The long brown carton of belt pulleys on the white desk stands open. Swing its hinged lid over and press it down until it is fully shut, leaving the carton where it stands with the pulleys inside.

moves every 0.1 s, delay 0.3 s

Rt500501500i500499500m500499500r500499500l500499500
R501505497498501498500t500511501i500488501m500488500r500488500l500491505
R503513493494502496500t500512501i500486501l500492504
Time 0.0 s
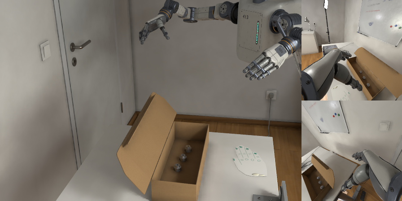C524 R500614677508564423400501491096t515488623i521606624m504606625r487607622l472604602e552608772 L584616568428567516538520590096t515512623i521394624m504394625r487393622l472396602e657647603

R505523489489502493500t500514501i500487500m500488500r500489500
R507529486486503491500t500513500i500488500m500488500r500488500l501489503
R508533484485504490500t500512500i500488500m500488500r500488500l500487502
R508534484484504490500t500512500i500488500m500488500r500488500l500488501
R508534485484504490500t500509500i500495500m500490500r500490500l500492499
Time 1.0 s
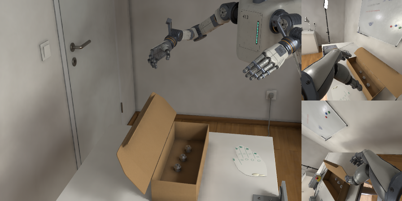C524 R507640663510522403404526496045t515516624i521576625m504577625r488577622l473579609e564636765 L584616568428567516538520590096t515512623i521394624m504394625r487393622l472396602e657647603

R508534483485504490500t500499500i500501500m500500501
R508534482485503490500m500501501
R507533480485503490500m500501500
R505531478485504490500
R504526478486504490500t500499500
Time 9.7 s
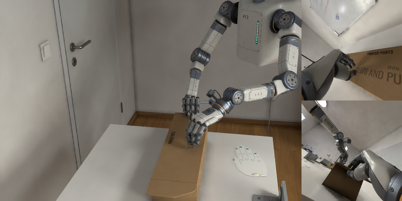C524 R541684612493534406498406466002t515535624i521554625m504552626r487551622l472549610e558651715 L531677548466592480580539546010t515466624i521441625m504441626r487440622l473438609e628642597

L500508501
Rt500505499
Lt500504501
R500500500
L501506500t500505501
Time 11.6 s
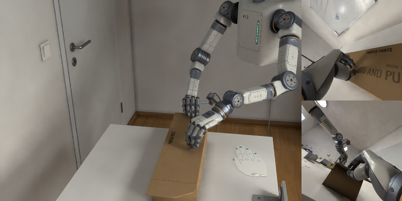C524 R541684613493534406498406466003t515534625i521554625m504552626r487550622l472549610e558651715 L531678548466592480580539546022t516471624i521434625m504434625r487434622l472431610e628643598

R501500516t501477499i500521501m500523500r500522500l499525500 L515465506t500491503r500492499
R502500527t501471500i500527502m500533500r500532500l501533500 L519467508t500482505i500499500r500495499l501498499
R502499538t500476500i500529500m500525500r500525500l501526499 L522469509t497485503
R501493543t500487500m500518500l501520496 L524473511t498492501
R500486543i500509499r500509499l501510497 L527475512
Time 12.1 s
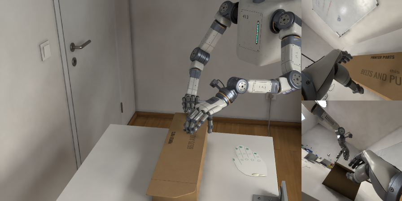C524 R542683617493534406498406466038t515517624i521570625m504571626r487570622l471569610e558651723 L537662551466592480580539546091t517512622i521406625m504406625r487406622l472405607e635641594

R496479540l500506498 L527478511
R491472534l500502499 L524483510
R489470526 L520488508
R489473517 L515492506
R492482510l500501500 L509496504
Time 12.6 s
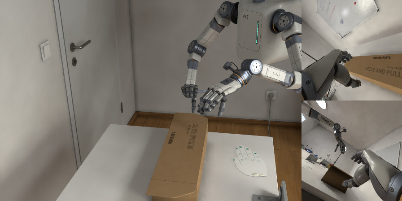C524 R541676639493535407499406465080t515499624i521594625m504594626r487594621l472595607e556643746 L551648556466592480580539546080t515501624i521406625m504406625r487405622l472404607e648638592

R496492504 L503498502
hold
hold
R500500500
hold
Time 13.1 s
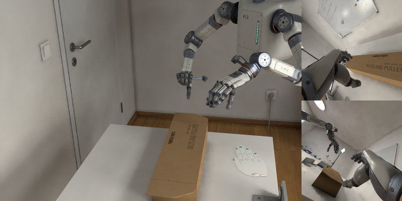C524 R537666646493535406499406465080t515499624i521594625m504594626r487594621l472596607e554638753 L556645559466592480580539546080t515501624i521406625m504406625r487405622l472404607e653637591

hold
hold
hold
hold
hold
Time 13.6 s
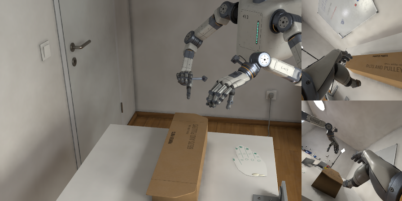C524 R537666646493534406499406466080t515499624i521594625m504594626r487594621l472596607e554638753 L556645559466592480580539546080t515501624i521406625m504406625r487405622l472404607e653637591

hold
hold
hold
hold
hold
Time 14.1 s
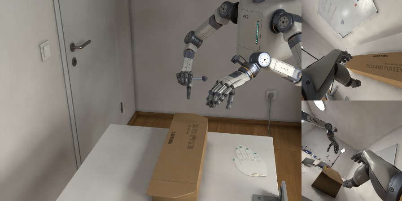C524 R537666646493534406499406466080t515499624i521594625m504594626r487594621l472596607e554638753 L556645559466592480580539546080t515501624i521406625m504406625r487405622l472404607e653637591

done
